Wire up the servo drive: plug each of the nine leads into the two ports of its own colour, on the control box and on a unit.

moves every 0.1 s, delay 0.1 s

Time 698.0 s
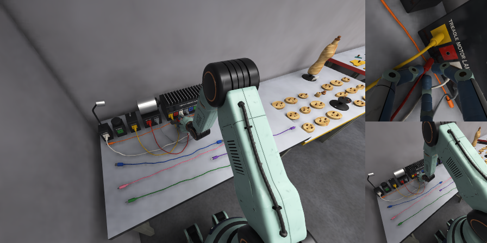C549 R497664396463558573564459565016t500486647i517510647m489508646e528546322

R500500500m496501500
Rt500499500i501500500
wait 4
R499500501
R499500501499500500500
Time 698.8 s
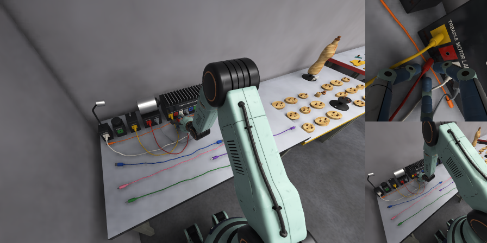C549 R497663396463558573564459565023t500481647i520511647m486510646e528546322

R499499502498500499500
R499498504498499499500
R498499505498498499500
R497499506497498499500
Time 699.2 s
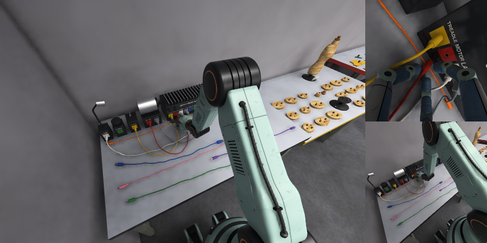C549 R497663397463560571563460567024t500481647i520511647m484509646e528545321

R497499507497499499500
R497500507498499499500
R497501505
R497501503
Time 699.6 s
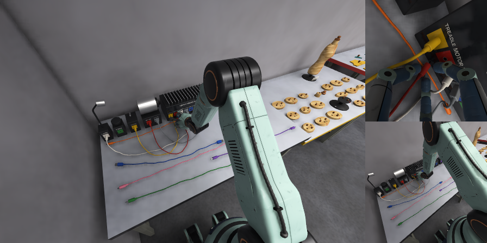C549 R496663400463563568561461569025t500481647i520511647m483509646e528545321

hold
R499501501
hold
R500501501
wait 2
Rt500505500m505497501
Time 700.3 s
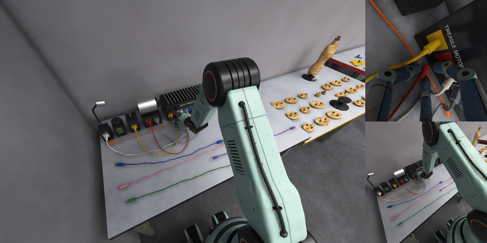C549 R495663401463563568561461569024t500481647i520511647m484509646e528545322

hold
Rm504498500
Rt500503500m503499499
Rt500504499m505498498
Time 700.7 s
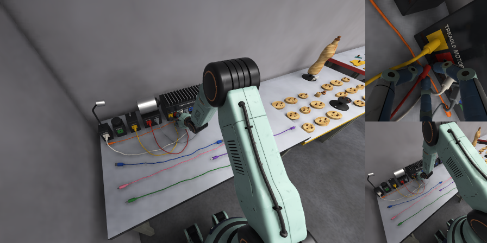C549 R495663401463563568561461569020t500485647i520511647m486507647e528545322

Rt500505498m506498497
Rm507497497
Rt500505497m507496496
Rt500504497m507494496
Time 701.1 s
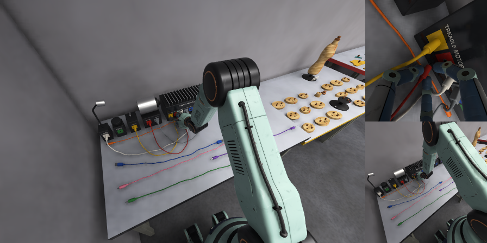C549 R495663401463563568561461569018t500487647i520511647m488508647e528545322

hold
hold
R500499500
R501497499
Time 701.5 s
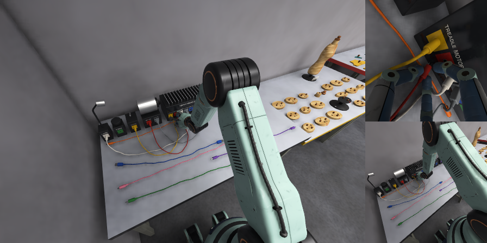C549 R495663401463563568561461569017t500487646i520511647m489508646e528546322

R502495496
R502494493
R503494490
R504493489
